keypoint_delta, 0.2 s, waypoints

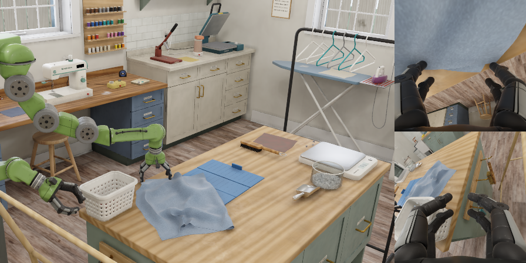R -404 890 1491, 85 53 -1, -31 48 -82, 28, tips 19 -22 146, 18 22 147, -18 22 147, -18 -22 147. L -157 1005 1971, -2 98 21, -98 3 -21, 118, tips 18 63 146, 18 -71 145, -18 -62 147, -18 62 147. Camera 1924, 2 36 93, 100 -5 0

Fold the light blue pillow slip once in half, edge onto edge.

R501500500501498504498502497t500500500i500500500m500500500r500500500 L504502501512499502480501499t500491501i500513504m500511501r500489502
